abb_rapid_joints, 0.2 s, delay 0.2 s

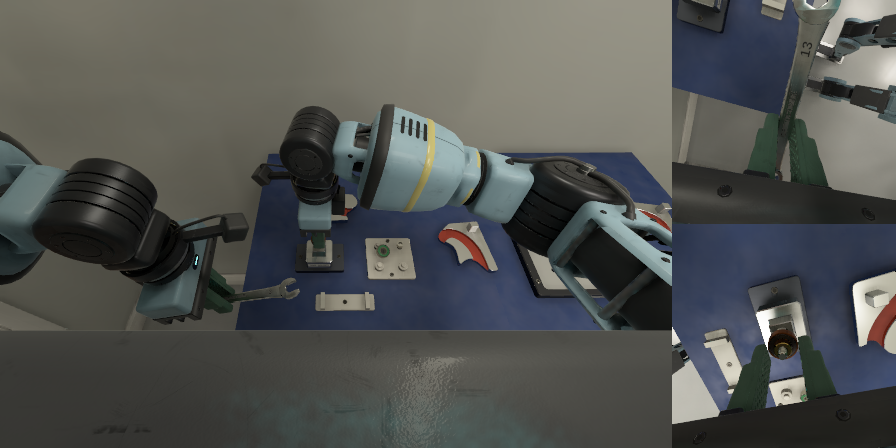R joints 83 7 -80 90 71 -97 -10, 424 31 92, 0 0 -100, 100 -1 0, 28. L joints 104 55 -99 143 83 -73 3, 278 160 143, 1 -21 -98, -100 -7 0, 12. Torso joints 496. Base. Head 0 54. Camera 115 0 551, 59 0 -81, 0 -100 0
T_ROB_R: MoveAbsJ [83.4,7.3,-79.9,89.6,70.5,-97.0,-10.2], vmax, fine, tool0;
T_ROB_R: g_MoveTo 27.5;
T_ROB_L: MoveAbsJ [103.8,55.0,-98.9,143.4,83.3,-72.9,2.6], vmax, fine, tool0;
T_ROB_L: g_MoveTo 12.3;
Set_torso [496.5];
Set_base [0.0,0.0,0.0];
Set_head [0.0,54.1];

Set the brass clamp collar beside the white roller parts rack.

T_ROB_R: MoveAbsJ [83.4,7.0,-79.9,89.5,70.6,-97.1,-10.0], vmax, fine, tool0;
T_ROB_R: g_MoveTo 18.5;
T_ROB_L: MoveAbsJ [103.8,55.1,-98.9,143.4,83.4,-72.8,2.5], vmax, fine, tool0;
T_ROB_L: g_MoveTo 0.0;
Set_head [0.0,54.0];
